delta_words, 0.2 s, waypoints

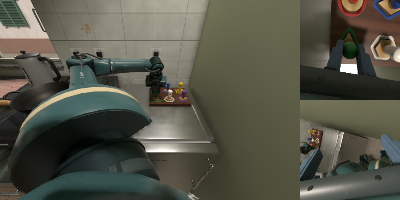R 255 -110 -213, 37 74 56, 44 40 -81, 110. L 38 386 577, 5 94 34, 99 -1 -13, 25. Base. Head 60 38. Camera 469, 0 62 79, 100 0 0

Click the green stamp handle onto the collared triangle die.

R right 0 tipnear 1 L down 15 tipaway 0 close 24 B500500500 E497500
